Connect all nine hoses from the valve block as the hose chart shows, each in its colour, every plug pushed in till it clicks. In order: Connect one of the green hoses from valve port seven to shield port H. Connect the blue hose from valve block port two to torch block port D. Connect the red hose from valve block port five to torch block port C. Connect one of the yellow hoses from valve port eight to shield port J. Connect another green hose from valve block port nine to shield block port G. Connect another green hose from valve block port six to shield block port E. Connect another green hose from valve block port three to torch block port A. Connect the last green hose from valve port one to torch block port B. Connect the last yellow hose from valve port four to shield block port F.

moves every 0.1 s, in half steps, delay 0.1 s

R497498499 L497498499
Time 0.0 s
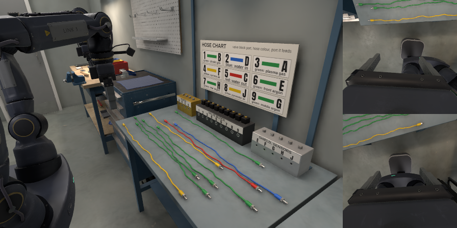C525 R451560407500600500537500407110e416504337 L415550475500600500537500407110e341507454

B503501501
B512503504
R499500498 B525506507
R504502501 L504502501 B537509511
B546511514
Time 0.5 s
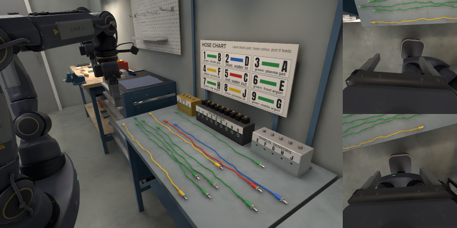C525 R458559414500600500539500408110e424504343 L420550481500600500539500408110e347507459

B555513516
B561515517
B563516519
B565516520
B562515519
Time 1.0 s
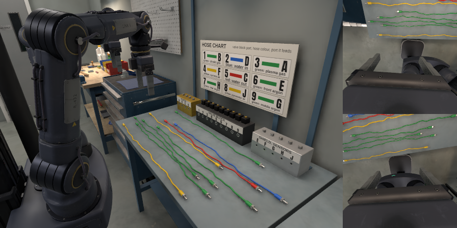C525 R482560440500600500545500411110e452504367 L440550504500600500545500411110e368507477

B556514516
B551513515
B542510512
B530507509
B518504505
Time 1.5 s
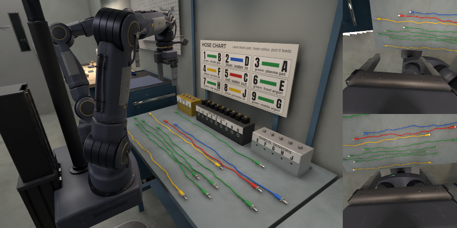C525 R498560460500600499549500413110e470504384 L453550522499600499549500413110e381507490

hold
hold
hold
hold
hold
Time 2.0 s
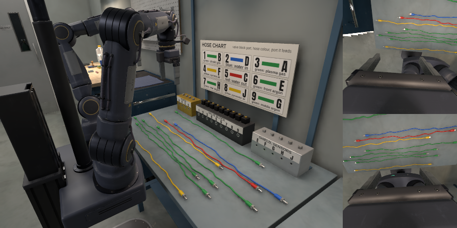C525 R499559461500600500549500413110e474504387 L454550524500600500550500413110e384507493

hold
hold
R518510490501508497460 L510514509501492497460
R539522483501518496460 L522532522503482497460
R558536476500526494460 L534546533505474496460
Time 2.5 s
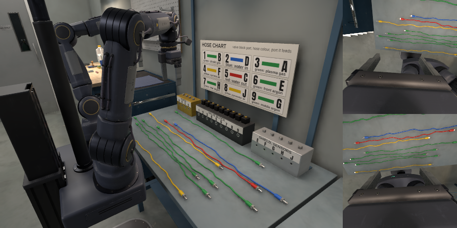C525 R502561461501600500546499411110e474504387 L456552526500600500553500415109e385507493

R564544472499532492460 L538552538507470496460
R573548471501534491460 L541556541508468493460
R577548472501534489460 L542558538508466493460
R578548468501536489461 L543556540508466493460
R576548464501536489500 L542558545508466493460
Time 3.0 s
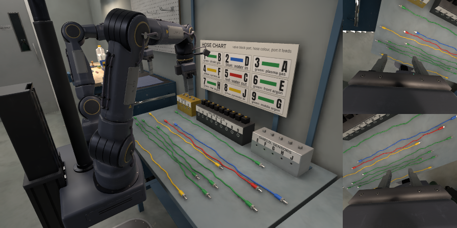C525 R523575453509600498514497401032e478505387 L468568538504600508577502436057e395507499

R573548467501534489500 L542558543508466491465
R572548470501534489500 L541558541509468490500
R573548467501536491500 L542558543510468492500
R576548464501536491500 L541558545508466493500
R576548464501536489500 L541556545508466493500
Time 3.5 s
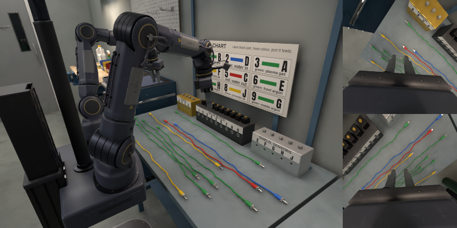C525 R543588444516599494481497402022e483508392 L480584550507598516593500462022e407509506

R574550463501536489500 L541556545508466493500
R572548463501534489500 L542556545508466493500
R575550464501536489500 L542560545508466491500
R575550466501536489500 L542560543508466493500
R578552468501536489500 L539560540508466493500
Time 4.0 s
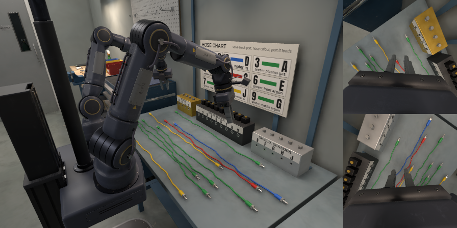C525 R564602435522597488450500413022e492513400 L491600562506597525600496493022e423515513

R572554470501534489500 L535560537508468493500
R566560471501534489500 L533564535508468493500
R559564476501534489500 L532568532508468493500
R556568477501536491500 L530572528510466492500
R543568483501534491500 L525570523508468493500
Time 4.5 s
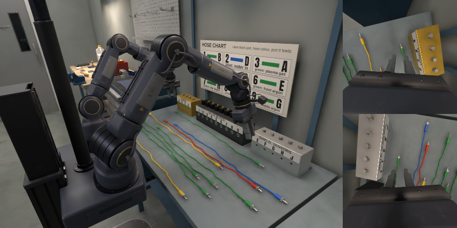C525 R581618428525595480425506434022e503524411 L500618571503594533597489523022e439525516

R532568487501530491500 L520564521506472494500
R520562491499522492500 L512558517504478494500
R514552491500514494500 L508550510505486496500
R511544494501508497500 L504542505503492497500
R507536496 L503532503
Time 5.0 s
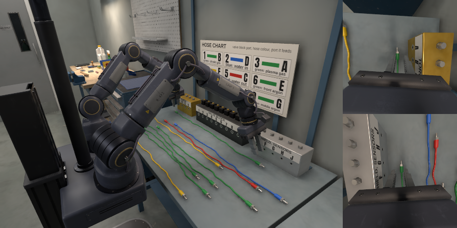C525 R587633426526593476415510448022e509533418 L504633575500593537591485539022e449533517

R501522497 L501518502
R498506501
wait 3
R499498498
hold
R499496496 L499496498
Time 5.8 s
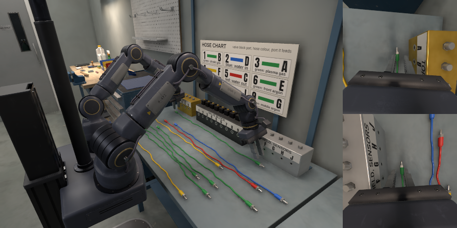C525 R588637426526594476415510449022e512537419 L504636576500593537591484539022e451535518

hold
hold
hold
R495510497499502498500 L494512496501492497500
R491522497499506498500 L492526494504484494500e512510498
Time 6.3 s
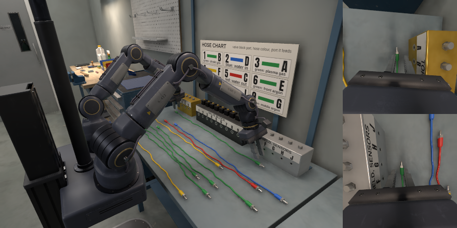C525 R588637425526594476415510449022e511536418 L504636576500593537590484540022e451535518

R491528499500506500500 L494532494504484494500
R496526499500504500500 L497528497503488495500
R498524501 L499522496
R499518498 L501514497
R499510498 L501508497
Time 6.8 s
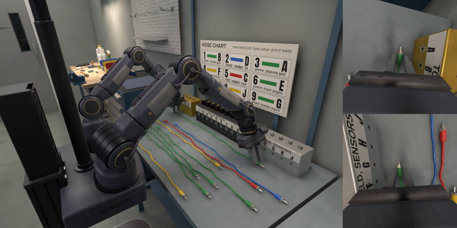C525 R587644425525593474413510452022e512540421 L503643575500592539585480549022e454538518

R499506498 L500506500
R500504500 L498504501
R500504500 L499504498
hold
R497502499
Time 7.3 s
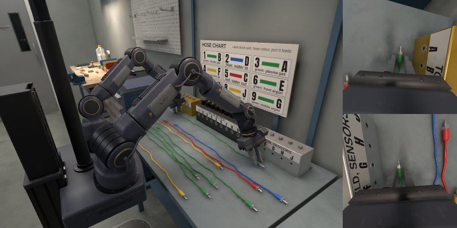C525 R587645425525593474413510452022e513541422 L504644575500592539585480548022e455539518

hold
R497502499500500500478 L499504498499500498478
hold
hold
hold
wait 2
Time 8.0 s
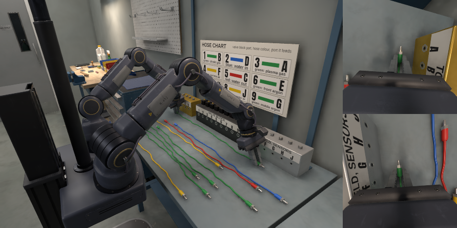C525 R587645425525593474413510452013e513541422 L503645575500592539585479549012e455539518

hold
hold
R495482491 L498490482
R489466485500498500500 L495476460
R484458482500486500500 L492462431
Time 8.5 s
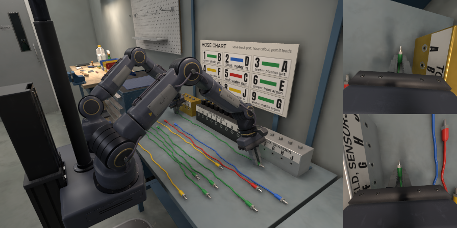C525 R586644424525593474413510452012e512538420 L504644572500592539585479549012e454536515

R484466482498474501500 L490460415501502502500
R486476484498468501500 L488466409501510504500
R488480483498466501500 L488472409501520504500
R486480484498464501500 L493474416501528504500
R486478484498464501500 L502474417499536504500
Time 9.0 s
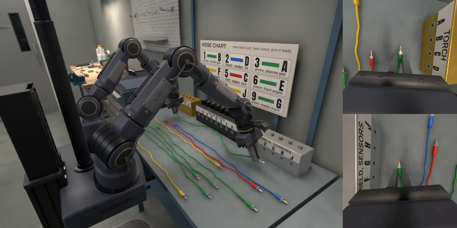C525 R583637421530593479426509434012e508530414 L501636553502592540589480542012e451525504

R489478485498466501500 L514476422500538506500e482478479
R491476486496466501500 L526480422502538506500e489484480
R496474487496464501500 L538482424502538506500
R502472487498464501500 L544480430500538506500
R504472488498464501500 L554478435500538506500
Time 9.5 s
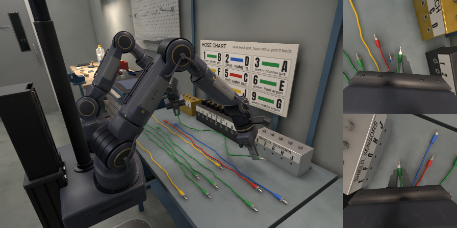C525 R581630417535593488454506411012e505522401 L507630530512592538599485506012e447519496

R506472492498466501500 L560476440501538504500
R507474496498466501500 L558478440501538504500
R509474497498464501500 L554480440501538504500
R514474497498464501500 L556482439501538504500
R516478497498466501500 L558482440500538506500
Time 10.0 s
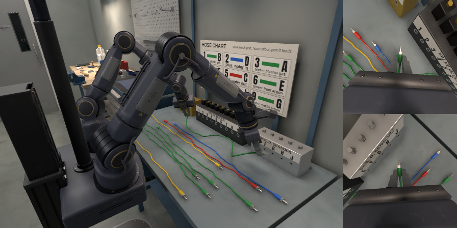C525 R583624415537593497482504402012e505520392 L521625515519592534596489475012e450520494

R518486496498466501500 L561484444500538506500
R521496493498464501500 L560488446501538504500
R521506493498464501500 L559496444501538504500
R521514493498466501500 L561504442501538504500
R517520494498466501500 L559516442501538504500
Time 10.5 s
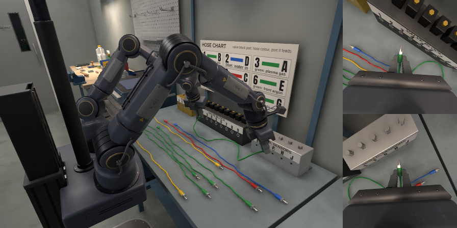C525 R589622413535593508517502402012e510524381 L539622498526593527580495440012e459526492

R515522495497464499500 L557524443501538504500
R513524496497464499500 L550532447501536504500e544548500
R513524496498466501500 L541534452501534504500
R514528497498478501500 L532532462501528504500
R514530497498488501500 L527528468501522502500
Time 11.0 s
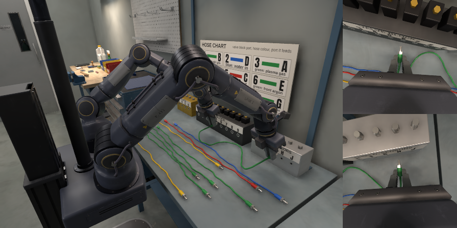C525 R594629412530594517547500411012e517531375 L553629484529594519556500417012e470537490

R512526498 L521524476500512500500
R508522497 L515518482
R503510501 L508510487
L501502496
hold
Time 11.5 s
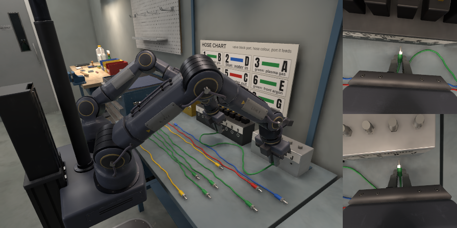C525 R597635412530594517549500413012e520535375 L558634479529594517550500413012e473542488

hold
R498498501
hold
hold
L497498503
hold
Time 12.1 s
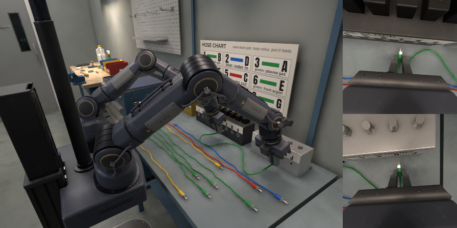C525 R597635412530594517549500413012e520535375 L558634479530594517550500413012e473542488

hold
hold
R501496502 L505496503
R504494505 L510496505
R507494508 L513496506
R508494510 L510498505
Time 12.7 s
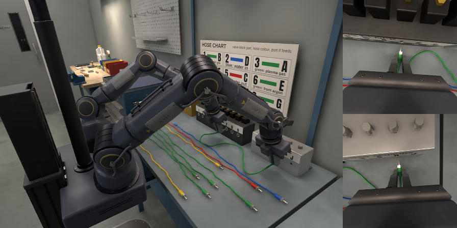C525 R597635412530594517549500413012e520535375 L559634480530594517550500413012e474543488

R508498510 L510498505500500500500
R508500510 L508498506
L506498504
R501498504
hold
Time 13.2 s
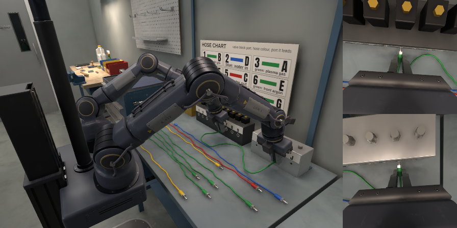C525 R600635414530594517549500413012e521537377 L562634481529594517550501414012e475545488

hold
R509498508 L509500508
R517498513 L517500513
R522498516 L522500514
R520500515 L520500515
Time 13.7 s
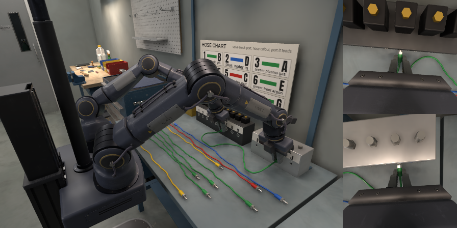C525 R601634415529594516549500413012e523539378 L563634482528595517550501413012e476548488

R520500515 L522500514
R516498511
R511498509 L511500507
R506498504 L506500504
R503498501 L501500502
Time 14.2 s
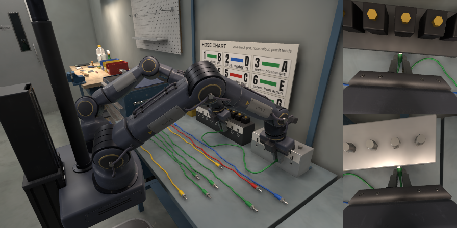C525 R602635415528595516549500413012e523540379 L564634482528595517550501413012e477548488

R498498501 L498498501
R498498501 L498498501
L498498501
hold
hold
R500498500501500497515 L498498501500500500515
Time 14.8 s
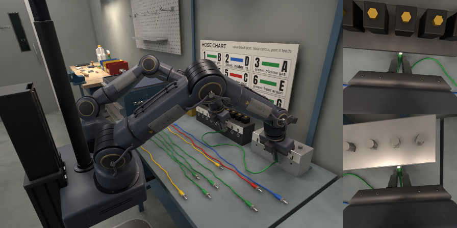C525 R602635415529594517549500413012e523539378 L564634482529594517550500413012e476547488

R500498500501500497510 L498498501500500500510
hold
hold
hold
hold
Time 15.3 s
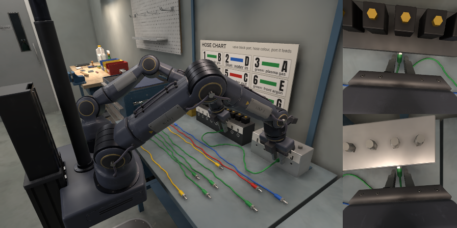C525 R602635415530594517549500413022e523538378 L564634482529594517550500413022e476547488

R492486496 L491486499
R486468490 L483466493
R480456485500508500500 L471450495499490498500
R480460484500522500500 L460444505499476498500
R482468483500532500500 L451452523500466500500
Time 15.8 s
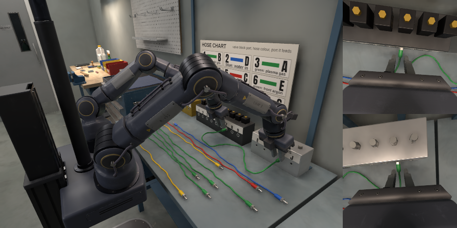C525 R600629413531594516545500411022e520534376 L560627482529594518554500416022e473542488

R485472480500536500500 L444462536501462502500
R485476475500538500500 L441478543501462502500
R484480472500538500500 L437490546500462500500e471472514
R483484468498536501500 L436496547500462500500
R483484463498536501500 L434500549500462500500
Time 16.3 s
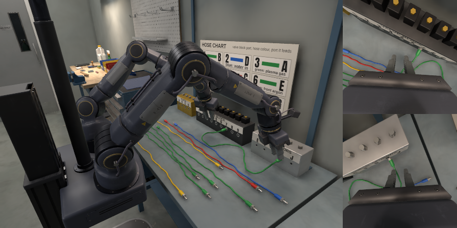C525 R596623406534594505514500401022e513527380 L546620492521594527579500439022e464531489

R485490461500536500500 L434502549500464500500
R485492463500536500500 L436504549500464500500
R486494465500536500500 L441504549500462500500
R486498465500536500500 L445504550501462502500
R485502463500536500500 L445502550501464502500
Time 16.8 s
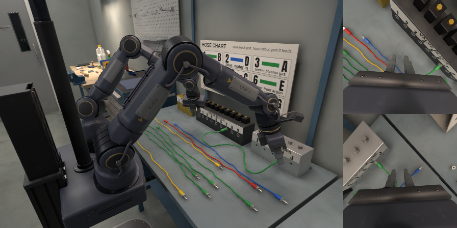C525 R593621396534594494480500402022e509523383 L530621505511594532595500469022e457524491

R485506461498538501500 L443498551500462500500
R485508463498536501500 L443498549500462500500
R486510465500536500500e504504507 L443498549500462500500
R487514467500536500500 L441500551500462500500
R485516469500536500500 L441502549500464500500
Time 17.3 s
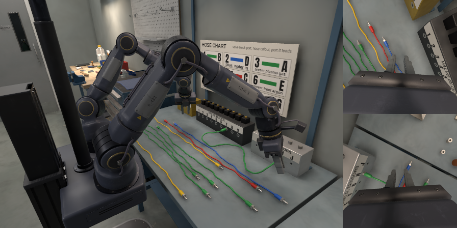C525 R589623386529594483449500414022e508522385 L515621518499594534600500503022e452521494

R488522477499536498500 L445514544500464500500
R489526480499536498500 L451530537500462500500e504510518
R492532484500536500500 L461544528500464500500e518520517
R494532489500536500500 L474550517500468500500
R496532493500532500500 L484550510500474500500
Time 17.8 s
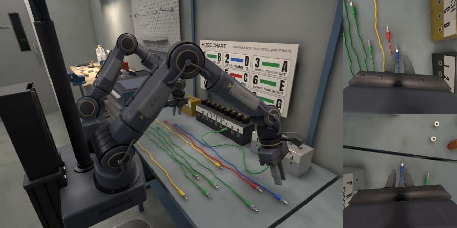C525 R587632380521594473421500438022e513527392 L503630528487594531592500539022e452523498

R495530497500526500500 L491544505500480500500
R495524497500518500500 L494530500500488500500
L496514499
R497500499
L498498501
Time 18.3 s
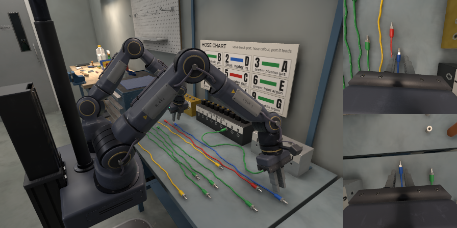C525 R587637380518594470414500449022e516531395 L502637529484594530588500548022e456527499

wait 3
R498498501
hold
hold
R497514499500502500500 L499514498500498500500
R497528497 L501528496500496500500
R499534496500502500500 L501532496
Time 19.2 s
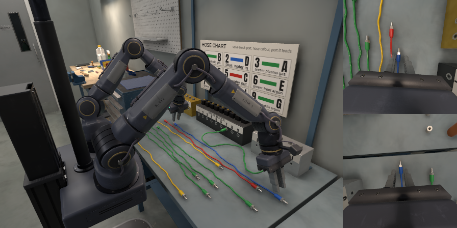C525 R587637380517594470414500450022e516531396 L502638529484594530588500548022e457527499

R499526498500502500500 L501524497
R497520499 L497520499
R497514499 L497516499
R497510499 L497510499
R496506499 L497506499500498500500
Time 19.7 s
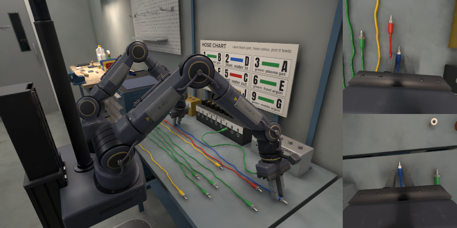C525 R587645379517594470413500451022e519535397 L502645528483594529587500549022e461531498

R496504501 L498504501
R496504501 L498504501
hold
hold
R498504501500500500478 L498504501500500500478
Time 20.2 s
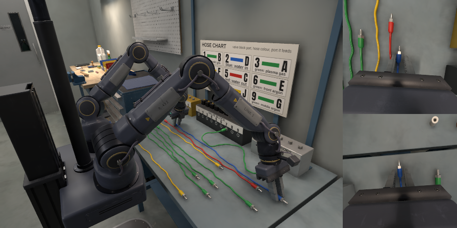C525 R587646379517594470413500451022e520536397 L502645528483594529587500550022e462532498

hold
hold
hold
R498504501
hold
hold
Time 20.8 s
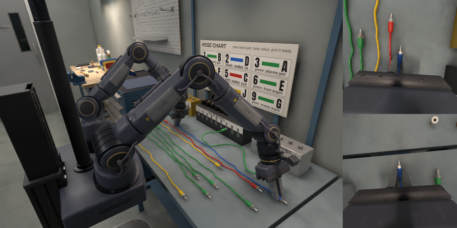C525 R587646379517594470413500451012e520536397 L502645528483594530587500550012e462532498

hold
R504482507 L499488504
R513458513 L505468509
R522430516 L511442515
R528420520 L516430518
R542418532 L527424525
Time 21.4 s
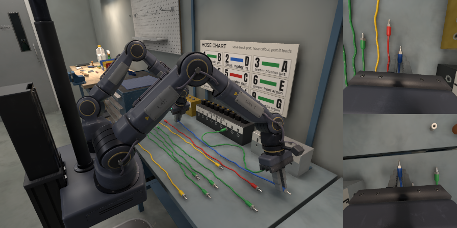C525 R591634383517594470413500451012e517533397 L505635531483594529587500550012e458528499

R551424544 L538426532
R540432563 L546428537
R518442580 L547432539500502500500e508516516
R482460590 L530452534500512500500
R450478595500498500500 L513474527502522499500
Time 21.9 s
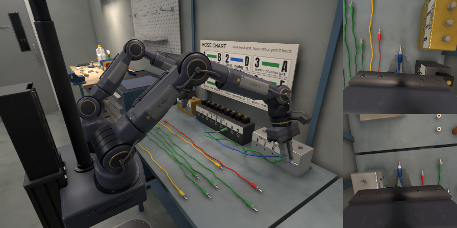C525 R599619397517594470413500451012e517534401 L516619539483594529587500548012e457529501

R434490592500486500500 L498490518502530499500
R432500588500474500500 L489498510500532500500
R432504588502466499500 L485502507500532500500
R434506587503464501500 L484506503499532498500
R436504585501464502500 L485506501499532498500
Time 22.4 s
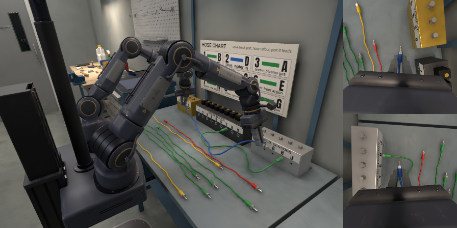C525 R581618424524594475426500432012e504525410 L514618543493594533598500520012e452525504

R432502588500462500500 L487508498500532500500
R431502589500464500500e470484517 L485508501500532500500
R431504589500464500500 L484510503500534500500
R433504584500464500500 L487510504500532500500
R429506585501462502500 L488512502500532500500
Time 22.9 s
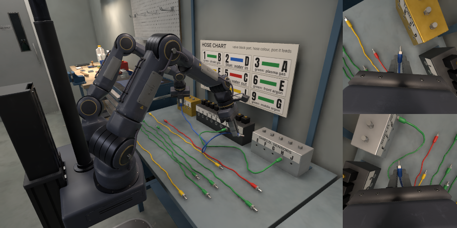C525 R566619445530594483450500413012e497521414 L511620543502594534600500493012e447523506

R430502587501464502500 L489512504500532500500
R431500589502464499500 L489514504500532500500
R427498590502462499500 L489514506500532500500
R428498587500462500500 L492514507500532500500
R432496586500464500500 L496514508500532500500
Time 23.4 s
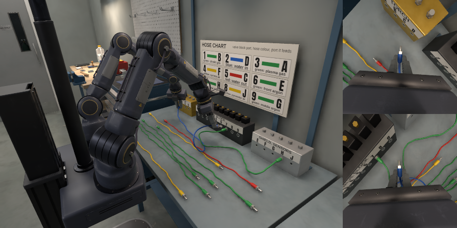C525 R547620469534594494483500401012e489519420 L509624545512594532593500464012e441521509

R437496582500464500500 L499512509500532500500
R436500585500464500500 L501512508500532500500
R435504589502464499500 L501510508500532500500
R441512594503462501500 L503510509500532500500
R453520594501464502500 L504510511500532500500
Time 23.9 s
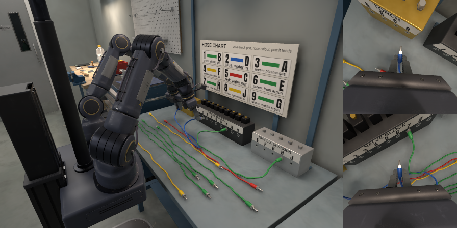C525 R529621495534594506519500402012e483523430 L509628548521594526577500436012e437524516

R474530591500466500500 L506512511500534500500
R492536583502468499500 L506510511500534500500
R510540568502470499500 L507510508500532500500
R522540554502474499500 L509510508500530500500
R527536544502484499500 L513512513500522500500
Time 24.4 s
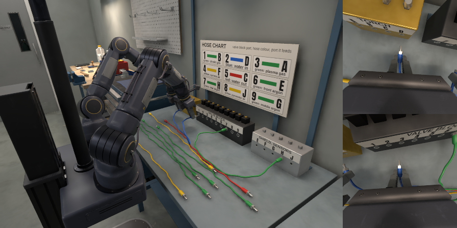C525 R528631516530594515546499411012e488536442 L512632551528594519555500416012e434528524

R525526536502492499500 L515512518500512500500
R518520528 L512512517500506500500
R513514519 L510510516
R507506508
L502498499
